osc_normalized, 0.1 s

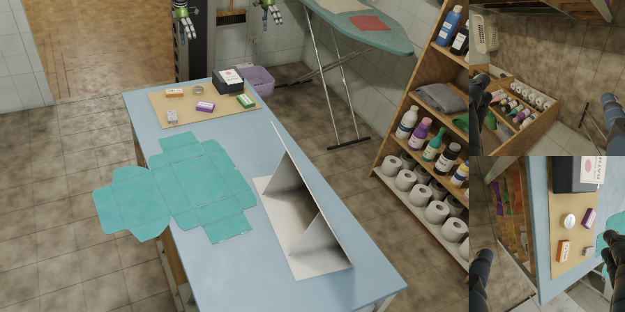R 378 -230 174, 59 0 -81, 81 0 59, 126, tips 0 -75 146, 12 74 147, -12 74 147. L 382 230 174, 59 0 -80, -80 0 -59, 126, tips 0 75 145, 12 -74 147, -12 -74 147. Base. Camera 1960 -818 1025, -63 36 -69, 44 90 6

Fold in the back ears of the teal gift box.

[-0.002, 0.000, 0.001, 0.000, 0.000, 0.000, -1.00, 0.000, 0.000, 0.000, 0.000, 0.000, 0.000, 0.000, 0.000, 0.000, -0.002, 0.000, 0.001, 0.000, 0.000, 0.000, -1.00, 0.000, 0.000, 0.000, 0.000, 0.000, 0.000, 0.000, 0.000, 0.000, -0.046, -0.169, 0.039]
